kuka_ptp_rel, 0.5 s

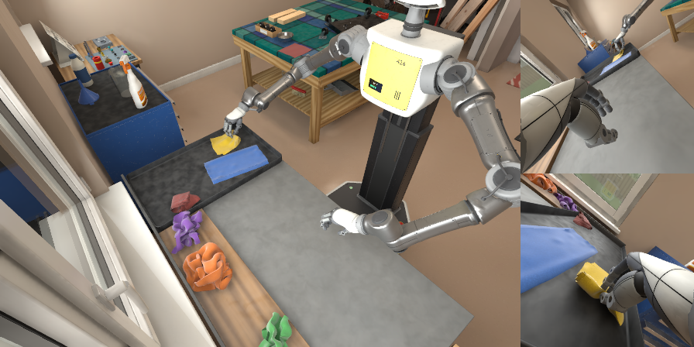R joints -8 54 -7 97 40 -29 15, 549 -572 41, 27 0 -96, 96 1 27, 1, tips 18 44 133, 24 61 135, 7 62 135, -11 58 131. L joints 50 65 -83 86 -28 31 83, 589 217 100, 7 -25 -96, -26 93 -26, 35, tips 14 -25 134, 24 -76 135, 6 -77 135, -11 -77 132. Torso joints 791. Base. Camera 1134 607 1061, -37 -59 -72, -81 59 -7

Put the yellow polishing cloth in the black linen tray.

R: PTP_REL {A1 -1.15, A2 -0.63, A3 0.37, A4 0.31, A5 -0.70, A6 0.97, A7 -0.17}
R: GRIP(0.0)
L: GRIP(35.0)
